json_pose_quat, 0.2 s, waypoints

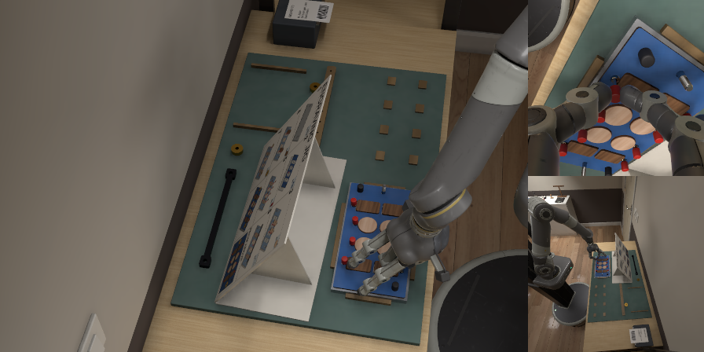R 314 325 66, 18 -9 -98, 68 73 6, 6, tips 0 -16 175, 30 98 176, 0 13 178, -30 95 176. Base. Camera 86 1221 1487, 32 -53 -78, -88 -47 -4
{"arm": {"position": [0.314, 0.325, 0.066], "rotation": [0.100, 0.368, 0.924, -0.008], "gripper": 0.006, "thumb": [0.000, -0.016, 0.175], "index": [0.030, 0.098, 0.176], "middle": [0.000, 0.013, 0.178], "ring": [-0.030, 0.095, 0.176]}, "base": [0.000, 0.000, 0.000]}

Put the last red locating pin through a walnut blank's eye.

{"arm": {"position": [0.314, 0.326, 0.061], "gripper": 0.000, "thumb": [0.000, -0.011, 0.174], "middle": [0.000, 0.005, 0.175], "ring": [-0.030, 0.094, 0.176]}}
